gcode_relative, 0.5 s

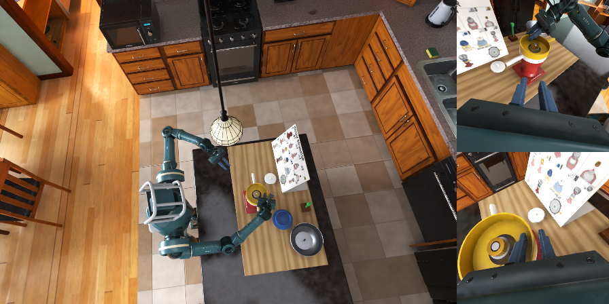R 652 37 1152, 25 70 -67, 94 -33 1, 24. L 419 248 1246, 54 -63 -56, -76 -65 0, 24. Base. Camera 446 -385 2900, 0 41 -91, 99 -15 -7

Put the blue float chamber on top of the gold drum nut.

T1 G91 G1 X7.1 Y-17.6 Z36.9 A0.0 B0.0 C-3.5 S24.5
